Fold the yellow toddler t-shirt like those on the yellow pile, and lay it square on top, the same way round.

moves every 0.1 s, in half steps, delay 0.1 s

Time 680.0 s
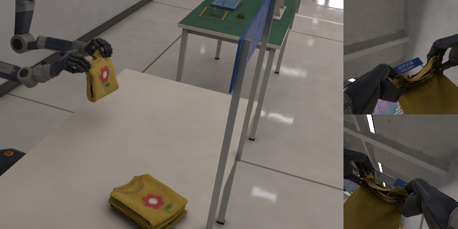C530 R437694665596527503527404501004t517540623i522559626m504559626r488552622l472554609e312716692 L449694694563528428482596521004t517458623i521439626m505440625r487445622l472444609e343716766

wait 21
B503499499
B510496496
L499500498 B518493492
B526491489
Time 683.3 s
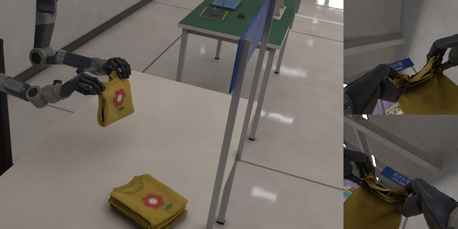C530 R459694613596527490527404497004t516540623i522559626m504559626r488552622l472554609e339716657 L475694640553528420485596524004t517458623i521439626m504440625r487445622l472444609e380716725

B558477475
B557478475
B555479475
B552480477
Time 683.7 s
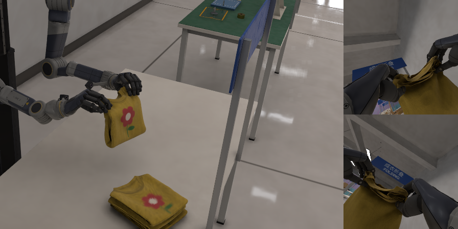C530 R468694582595527483526404495004t516540623i522559626m504559626r488552622l472554609e351716635 L486694608547528416487596525004t517458623i521439626m505440625r487445622l472444609e398716700

B548481479
B544483481
B538486484
B531488487
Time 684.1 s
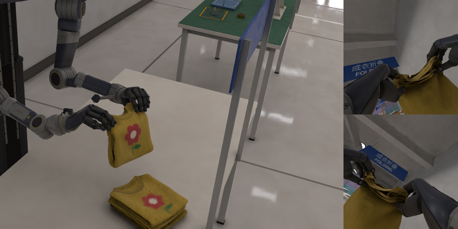C530 R473694557594527477526404493004t516540623i522559626m504559626r488552622l472554609e360716617 L493694582542528413488596526004t517458623i521439626m505440625r487445622l472444609e411716681

B525491489
B518494492
B510496496
hold
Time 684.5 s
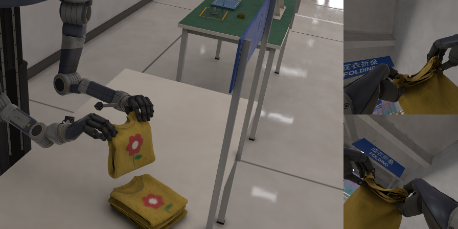C530 R475694547593527475526404493004t516540623i522559626m504559626r488552622l472554609e363716610 L496694572539528412489596526004t517458623i521439626m505440625r487445622l472444609e416716672

hold
hold
hold
hold
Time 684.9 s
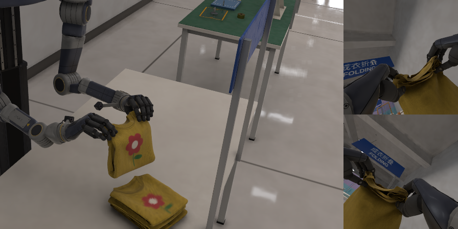C530 R475694548593526475526404493004t516540623i522559626m504559626r488552622l472554609e364716610 L495694573539528412489596526004t517458623i521439626m504440625r487445622l472444609e416716672

hold
hold
hold
hold
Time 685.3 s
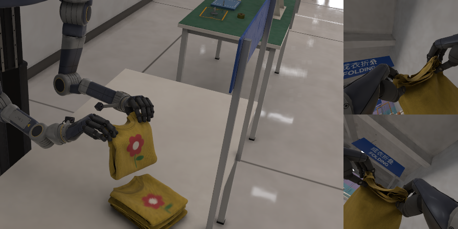C530 R475694548593527475526404493004t516540623i522559626m504559626r488552622l472554609e364716610 L496694572539528412489596526004t517458623i521439626m505440625r487445622l472444609e416716671

hold
hold
hold
hold
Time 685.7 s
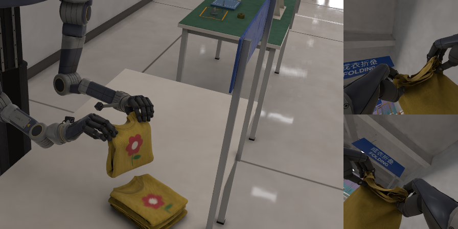C530 R475694548593527475526404493004t516540623i522559626m504559626r488552622l472554609e364716610 L496694572539528412489596526004t517458623i521439626m505440625r487445622l472444609e416716671

hold
hold
hold
hold
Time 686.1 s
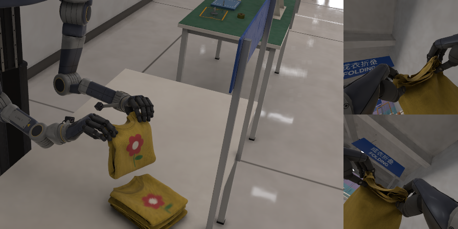C530 R475694548593527475526404493004t516540623i522559626m504559626r488552622l472554609e364716610 L496694572539528412489596526004t517458623i521439626m505440625r487445622l472444609e416716671

hold
hold
hold
hold
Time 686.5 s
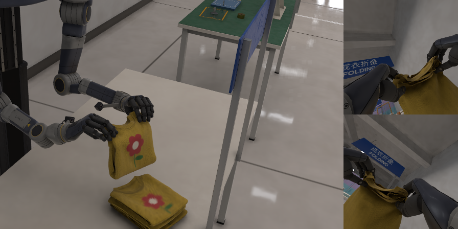C530 R475694548593527475526404493004t516540623i522559626m504559626r488552622l472554609e364716610 L496694572539528412489596526004t517458623i521439626m505440625r487445622l472444609e416716671

hold
hold
hold
hold
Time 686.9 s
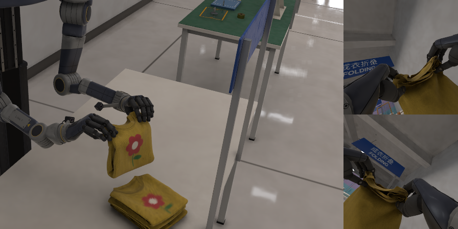C530 R475694548593527475526404493004t516540623i522559626m504559626r488552622l472554609e364716610 L496694572539528412489596526004t517458623i521439626m505440625r487445622l472444609e416716671

hold
hold
hold
hold
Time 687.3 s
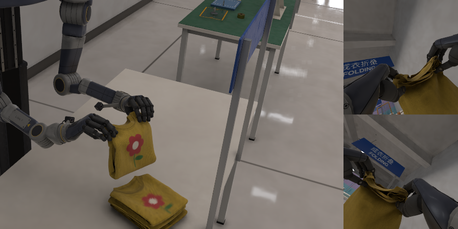C530 R475694548593527475526404493004t516540623i522559626m504559626r488552622l472554609e364716610 L496694572539528412489596526004t517458623i521439626m504440625r487445622l472444609e416716671

hold
hold
hold
hold
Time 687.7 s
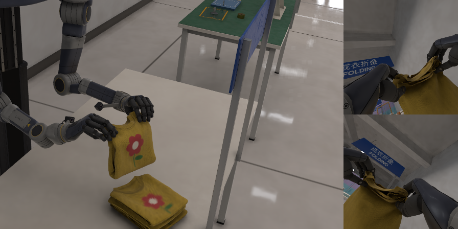C530 R475694548593527475526404493004t516540623i522559626m504559626r488552622l472554609e364716610 L496694572539528412489596526004t517458623i521439626m505440625r487445622l472444609e416716671

hold
hold
hold
hold
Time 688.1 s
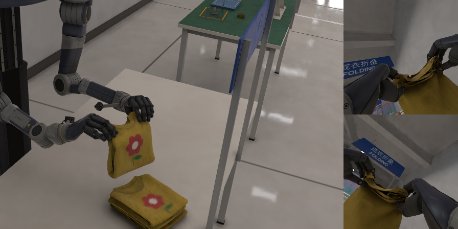C530 R475694548593527475526404493004t516540623i522559626m504559626r488552622l472554609e364716610 L496694572539528412489596526004t517458623i521439626m505440625r487445622l472444609e416716671

hold
hold
hold
hold
